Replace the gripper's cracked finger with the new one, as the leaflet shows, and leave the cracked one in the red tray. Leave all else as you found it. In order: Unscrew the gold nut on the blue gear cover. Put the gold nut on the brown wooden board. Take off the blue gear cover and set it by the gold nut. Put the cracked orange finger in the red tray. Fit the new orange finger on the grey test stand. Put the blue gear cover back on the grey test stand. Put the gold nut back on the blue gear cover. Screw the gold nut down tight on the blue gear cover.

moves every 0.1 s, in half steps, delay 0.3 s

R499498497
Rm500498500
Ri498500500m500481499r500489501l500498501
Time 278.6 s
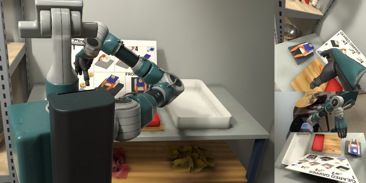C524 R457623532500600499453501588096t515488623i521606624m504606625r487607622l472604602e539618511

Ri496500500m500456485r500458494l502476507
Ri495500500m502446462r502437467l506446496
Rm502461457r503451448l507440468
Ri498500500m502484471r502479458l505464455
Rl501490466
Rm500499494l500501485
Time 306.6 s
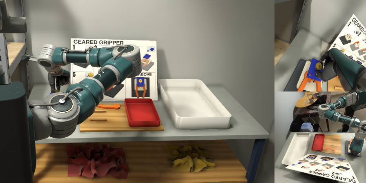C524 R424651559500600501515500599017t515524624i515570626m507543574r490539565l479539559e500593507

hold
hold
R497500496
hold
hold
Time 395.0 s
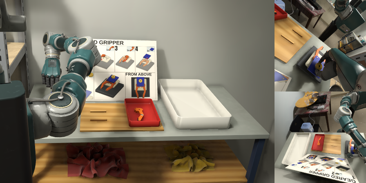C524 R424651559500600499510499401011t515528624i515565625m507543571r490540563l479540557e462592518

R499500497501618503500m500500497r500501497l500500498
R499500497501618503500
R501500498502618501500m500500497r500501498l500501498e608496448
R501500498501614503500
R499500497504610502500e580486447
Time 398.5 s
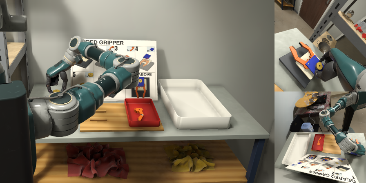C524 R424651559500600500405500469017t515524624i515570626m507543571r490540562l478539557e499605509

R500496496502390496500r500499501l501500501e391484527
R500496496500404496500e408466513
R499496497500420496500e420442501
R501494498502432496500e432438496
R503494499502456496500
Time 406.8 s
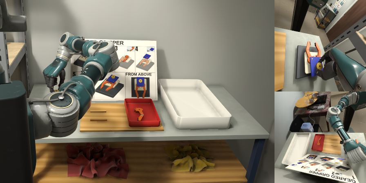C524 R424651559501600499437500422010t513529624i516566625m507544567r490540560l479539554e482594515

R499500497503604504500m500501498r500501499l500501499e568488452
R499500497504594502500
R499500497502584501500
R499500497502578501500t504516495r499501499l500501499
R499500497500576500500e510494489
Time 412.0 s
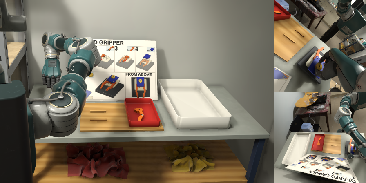C524 R424651559500600500521500402012t516528624i515565625m506544572r490540564l479539558e462593518

R499500497501622503500m500500497r500500497l500500498e618520476
R498500499501622503500
R498500499502622501500m500500497r500501497l500501498
R500500500502622501500e606494447
R500500500501616503500m500500497l500501498
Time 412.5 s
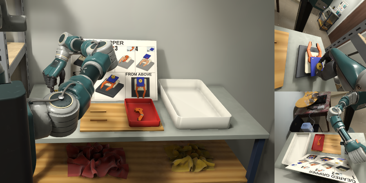C524 R424651559500600500443500418011t515528624i515565625m507544568r490540560l479540554e481594515

R500500500503608504500
R501500498504600502500m500501498r499501499l500501499e557484455
R501500498504592502500
R501500498502584501500e526486475
R501500498502580501500r500502499e518506487
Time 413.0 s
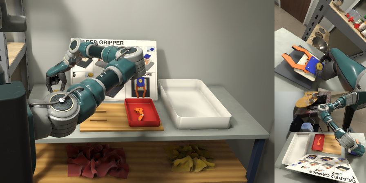C524 R424651558500600499400500504011t516528624i515565625m507544563r490541557l478541552e505594504

R501500498500578500500t501514496i503484495e508516497
R501500498500580500500t501516496i503482495e499520506
R501500498500584500500e490522515
R502500496501594498500e469518529
R502500496500604500500i502482494
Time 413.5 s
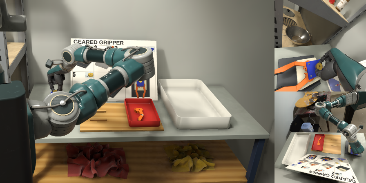C524 R424651558499600500428500569011t516528624i515565625m507545562r490543556l478542551e511592498

R502500496502578501500t500513496i502483495
R502500496503538499500t499512496i502484495
R502500496501510498500
hold
Rt500515496i503482495
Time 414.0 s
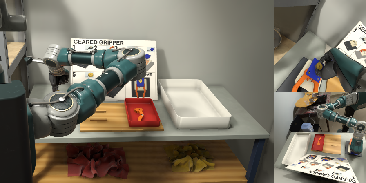C524 R424651559499600500491500600011t516529624i515565626m507545562r490543556l478542551e504594504

R499498497500500500500i503482494
hold
hold
hold
R499498497500500500500
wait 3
R500500496498488499500t499513496i501486496
R503500495496472498500t500505499i501495499
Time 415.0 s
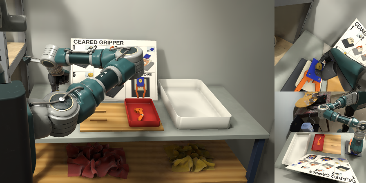C524 R424651559499600501501499600012t516528624i516564625m507545562r490543556l478542551e503594505

R503500495496442498500t500499500i501500500
R503500495499414497500t500498500i501500500
R502500496500402500500t499497500i500501500
R499498497500404500500e529516479
R496498498500408500500t499498500i500500499
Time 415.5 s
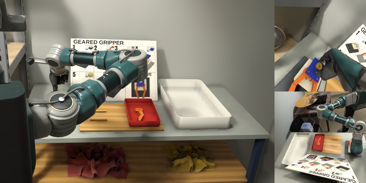C524 R424651559500600500482500598013t517528624i516566626m507545562r490543556l478542551e506596503

R496498498502410501500t500499500
R498498499501410503500t500499500
R498496499499406502500e477526522
R498498499499398502500i501499500
R497500496500390500500
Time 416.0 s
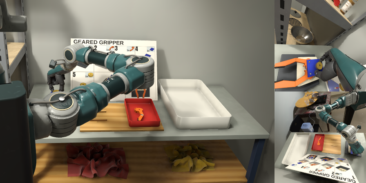C524 R424652558501600500417501556017t516525624i516569625m507545562r490543556l478542551e512600499

R498498499500384500500
R497496496500382500500i500499500
R497498496498382499500i499501500m500499504r500499502l500499501
R499498497499382497500r500500503e378492547
R499498497501380498500t499500500m500500506r500499504l501498505
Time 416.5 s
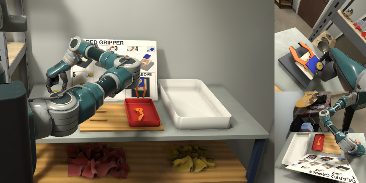C524 R424651559500600500408500462018t516524624i517569625m507545562r490543556l478542551e500605508

R499496497501388498500m500500506e390482526
R499498497502406496500m500500506r500497504e409466514
R501496498503422495500m500499504r500498504l500500502e424440503
R501494498502432496500m500500502l500500502e432436496
R503494499501454498500m500500502r500500502
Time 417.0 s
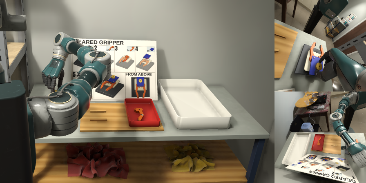C524 R424651559498600499481498402018t515524624i516570625m507544570r490542560l479539556e474604518

Rr500500502l500500502
R503500499501496498500
Rl501500501
Rr500500501
hold
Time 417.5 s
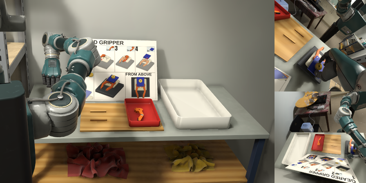C524 R424651559500600499520499402018t515524624i516570625m507544574r490540565l478539558e462593518

Rt500501500i500498500
Rt500504500i500495500
hold
Rt500504500i500495500
R500500496500504500500t500501500i500497499
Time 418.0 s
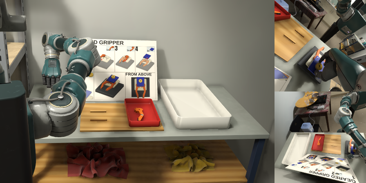C524 R424651559500600499520499402017t515525624i516569625m507544574r490540566l479539559e461593518

R498500495502540501500t500507498i501491497m500500498r500501499l500500499e515498501
R498500495502584501500t501514496i502486495m500500497r500500497l500500497
R499500497502612501500t501517495i502484495m500500497
R501500498501618503500m500500497r500500497l501500497
R499500497501618503500m500500497r500500497e618520473
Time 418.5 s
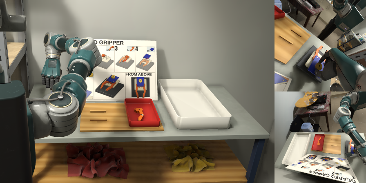C524 R424651559501600500504500400012t515527624i516565625m507544573r490540565l479539559e463593518

R499500497501618503500m500500497r500500497l501501498
R499500497501618503500m500500497r500500497l500500498
R499500497501618503500e605496446
R501500498502614501500t502515496m500500497r500501497l500500498
R501500498502608501500
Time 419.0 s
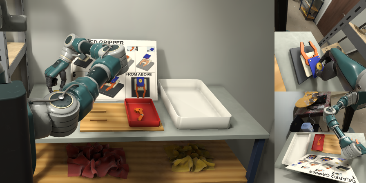C524 R424651559501600499418500443011t515528624i516565625m507544568r490540561l479540555e488595513

R499500497504598502500m500500497l500501498e554484456
R499500497504586502500
R499498497502578501500m500501498r499501499l500501499
R501500498500576500500e512488486
R501500498500576500500t501510497i501489497r500501499l500501499e507502495
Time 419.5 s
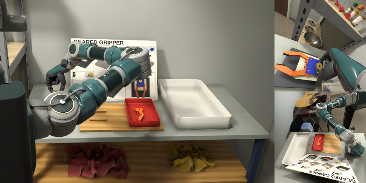C524 R424651558500600500405500531011t515528624i516565625m507544564r490541557l479540552e508593501

R501500498502578501500t501507498i501492498r500502499e503516504
R499500497502584501500t501510497i501489497e489524517
R499500497500594500500i502487497e472518528
R499498497500590500500t501512497i502485496
R499498497502558501500t501514496i502483495
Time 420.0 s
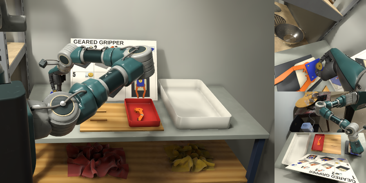C524 R424651558500600500438500578012t515528624i515566625m507545563r490542556l478542551e511591498

R499498497502524501500
hold
hold
R500498496500490500500t501513497i503485496
R500498496498476499500t500506499i501493499
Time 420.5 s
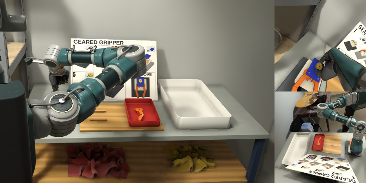C524 R424651559499600501490499600012t516529624i515566625m507545563r490543556l478542550e505592503

R502500496498446499500t500499500i499500500
R499500497499418497500i499500500
R501500498500406500500t499498500i500501500
R499498497502408501500t499498500i500500499e521518486
R498498499501412503500
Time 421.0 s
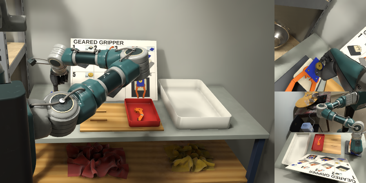C524 R424652558500600500467500594013t517528624i515568626m507545563r490543556l478542550e507594502

R496496498502414501500t500499500i501499499
R498498499500414500500e486534518
R499498497500410500500e475544527
R501500498497400501500m500500501r500499501l500500501
R498498499500390500500t500499500m500499503r500498502l500499502
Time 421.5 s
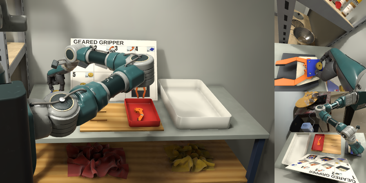C524 R424651559500600500414500551016t516526624i515569625m507545563r490543556l478542550e512598499

R496498498500384500500i500500501r500499502
R497498496500384500500
R499498497498384499500m500500504r500499504l501499504e388498550
R499498497501384498500t500499501m499500506r500499504
R499496497502384496500m499500506e382486536
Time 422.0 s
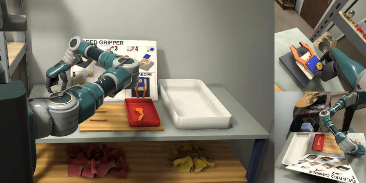C524 R424651559500600500409499458016t516525624i515569625m507544565r490542558l478541552e499605509

R499498497502392496500m500500502r500500502l500500502e391482527
R499496497500408496500m500500502r500500502e408460513
R501498498502422496500m500500502r500500502l500500502e424442503
R503494499502434496500r500500502e434438497
R503494499501458498500m500500502r500500502l500500502
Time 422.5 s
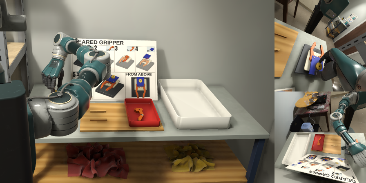C524 R424651559499600499482499402017t516524625i515569626m506544571r490541562l478540557e473603518

R501496498501482498500r500500502
Rl501500501
Rl501499501
hold
Rt500506500i500494500
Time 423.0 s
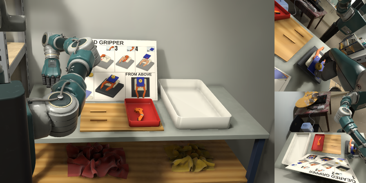C524 R424651559500600499520499402017t516524625i515569626m506543574r490541566l478540559e462593518

Rt500506499i500494499m500500499l500500499
Rt500502500i500497500m500501500
Rt500505499i501494499
Rt500511497i501487497m500500498r500500498l500501498
Rt501518495i502481494m500500497r500500497l501500497
R500500496500524500500m500500497r500500497l501500497
R500500496502566501500t502516496i503483495m500500497r500500497l501500498e535500498
R499500497502600501500t501515496i502485495m500500497r500500497l500500498
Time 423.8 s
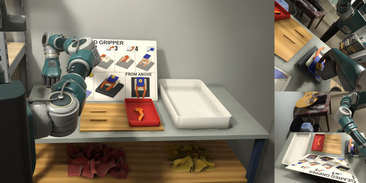C524 R424651559500600500520500402012t515528625i515566626m506544573r490541565l479539559e461593518

R499500497501612503500t501514496m500500497r500500497l500500498e592512487
R499502497499616502500t501513496i502487496m500500497r500500497l500500498e613526478
R499500497501616503500m500500497r500501497l500501498
R499500497501616503500t502515496i503485496m500500497l500501498
R499500497502616501500t502516495i503483494m500500497r500501498e607498450
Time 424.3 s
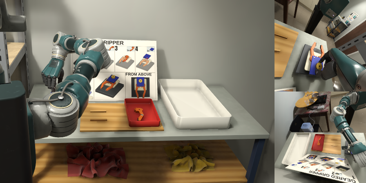C524 R424651559501600500464500407011t515528624i515565625m507544568r490540560l479539555e473593517

R501500498501614503500t502517495i502482494l500501499
R501500498502610501500m500501498r499501499l500501499e581490448
R501500498504604502500r499501499
R499500497504592502500e544480462
R499500497503582504500
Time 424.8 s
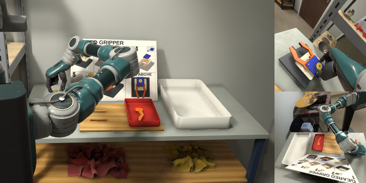C524 R424651559501600499402501478011t515528624i516565625m507544564r490541557l478541552e500595507

R499500497502576501500e516486481
R500500496500576500500e512502490
R499500497500578500500e507516499
R499500497500582500500e497522510
R500500496500590500500e483522520
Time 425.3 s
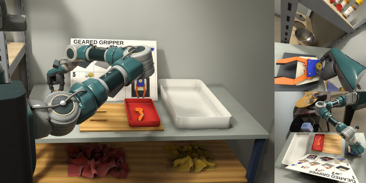C524 R424651559500600500415500553011t515529624i515565625m507545563r490542556l478541551e511591499

R499500497502592501500
R499498497502562501500
R499498497500528500500
R502498496500506500500
hold
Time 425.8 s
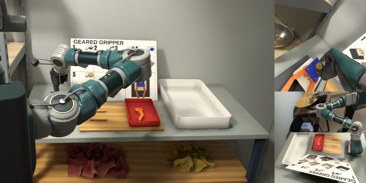C524 R424652559499600500471500596011t515529624i515565625m507545563r490542556l478541551e508594502

hold
R499500497500490500500t500508498i501491498
R499500497498476499500t499500500i500499500
R502500496498450499500t500499500i500501500
R499500497499426497500t499498500i500501500
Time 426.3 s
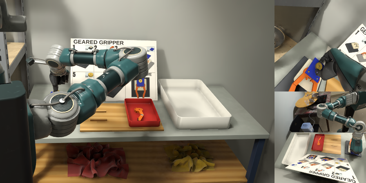C524 R424651559499600501483499599011t516529624i515565625m507545563r490542556l478541551e506593503

R501500498500412500500t499498500i500501500
R499500497500410500500t500497500i501501500e517514489
R499498497502412501500i500501499
R499498497502414501500i500501499
R500498500500412500500
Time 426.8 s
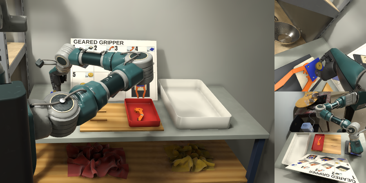C524 R424652558501600500447501585015t515527624i514569626m507545563r490542556l478541551e511597499

R500498500500408500500m500499503r500499502l500499501
R496498498500402500500m500499505r500499504l500499504
R497500496500392500500m500500506l500499503
R497498496498382499500m500500506r500499506l501499505e404506558
R499498497499374497500m500499505l501499504
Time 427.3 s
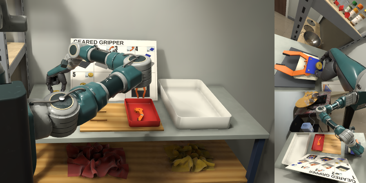C524 R424651559500600500402500518018t515524624i515570625m507545563r490542557l478541551e509600502

R497498496501372498500m500499504r500500504l501499504
R498498495499370497500m499500502r500500502e369500544
R500498496499378497500m499500502
R499496497500396496500r500500501e398482519
R500498496500412496500m500500501e415460508
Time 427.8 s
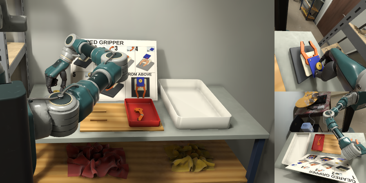C524 R424651559499600500432500427017t515524624i515570625m507543572r490540564l479539558e486602515

R501496498502424496500e426442500
R503496499501452498500
R503496499501480498500
hold
hold
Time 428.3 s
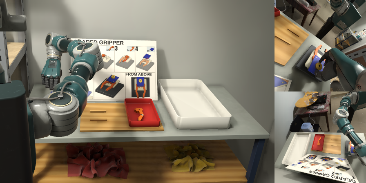C524 R424652559500600499506499400017t515524624i515571625m506543574r490540566l479539559e463595518

hold
Rt499504500i500496500
hold
Rt500504500
Rt500501500i500496500
